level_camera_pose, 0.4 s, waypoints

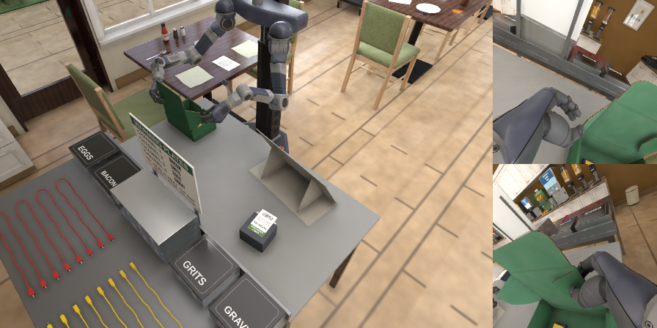R -438 1071 1416, 66 43 -62, -71 9 -70, 2, tips 12 40 123, 21 56 124, 7 56 124, -11 43 56, -22 42 51. L -214 1059 1270, -80 53 28, 27 -9 96, 14, tips 16 -32 124, 22 -62 125, 7 -62 124, -10 -42 57, -22 -41 51. Base. Camera 2035, 0 75 67, 100 0 0
R390768604566543438429509430002t500500500i500500500m500500500r500500500l500500500 L447765567420553528527491596014t500500500i500500500m500500500r500500500l500500500 B500500500

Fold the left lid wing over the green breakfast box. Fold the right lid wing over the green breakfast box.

R390768604566543438429509430000t509530485i500483492m499486493 L438768556432544559561489579032t498508501i501493501m500491501r500502509l501501505
